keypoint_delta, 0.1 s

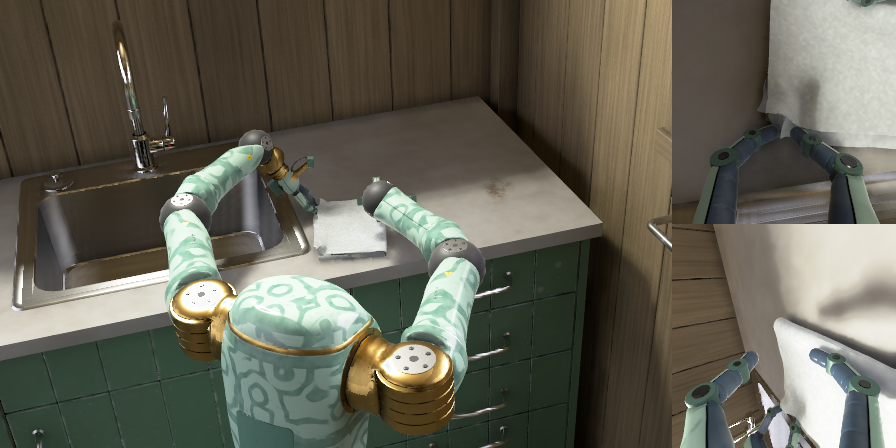R 14 909 1567, -3 50 87, 2 87 -50, 36, tips 0 -24 97, 0 23 97. L -110 936 1600, 57 82 4, 8 0 -100, 8, tips 0 10 96, 0 -9 97. Camera 1856, -4 52 85, 100 7 0

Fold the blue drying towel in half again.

R500500500500496502500504498t500501499i500500499 L501500499499500508500500492t500497500i500504500
